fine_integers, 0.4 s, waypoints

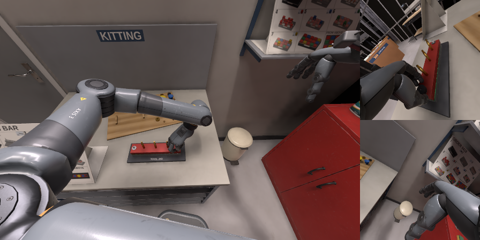R 521 -295 1266, 0 0 -100, 100 0 0, 96, tips 17 -13 122, 29 106 123, 6 107 125, -18 107 121. L 438 82 927, 0 1 -100, 77 -64 -1, 32, tips 18 -22 124, 26 -71 125, 6 -71 125, -13 -41 62. Base. Head 10 50. Camera 126 13 1501, 63 11 -77, 17 -98 0
52099,-29493,126636,-22226,-22174,-22,9600,1684,-1269,12194,2906,10595,12350,560,10699,12462,-1797,10678,12109,43793,8221,92665,-28339,-13335,-9,3187,1752,-2238,12353,2566,-7051,12488,560,-7100,12460,-1325,-4071,6201,0,0,0,1741,8721

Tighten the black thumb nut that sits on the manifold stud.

52025,-29548,126566,-22227,-22181,-23,9600,1682,-1267,12194,2905,10594,12350,560,10697,12462,-1797,10677,12109,43725,8228,92667,-20126,-23989,-68,3128,1738,-2298,12348,2539,-7004,12465,560,-7112,12457,-1316,-4035,6648,7,10,-2,1741,8721
